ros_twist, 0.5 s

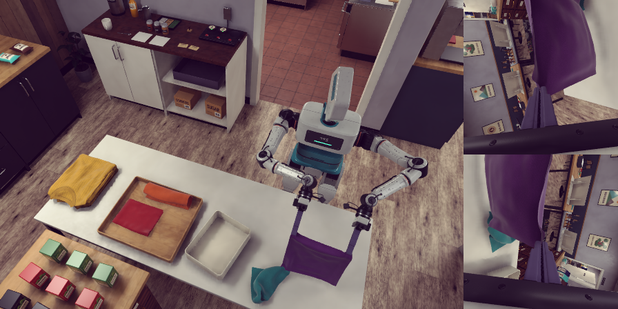R 707 -10 299, 89 0 -46, 46 0 89, 2. L 707 250 298, 88 -9 -46, -46 5 -89, 2. Base. Camera 1457 -23 1721, -59 -24 -77, -37 93 -1

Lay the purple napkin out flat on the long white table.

right_twist: {linear: {x: -0.103, y: -0.001, z: -0.107}, angular: {x: 0.07, y: 0.16, z: 0.01}}
right_gripper: {position: 0.000}
left_twist: {linear: {x: -0.105, y: 0.004, z: -0.109}, angular: {x: -0.07, y: 0.15, z: 0.00}}
left_gripper: {position: 0.000}
cmd_vel: {linear: {x: 0.000, y: 0.000}, angular: {z: 0.000}}
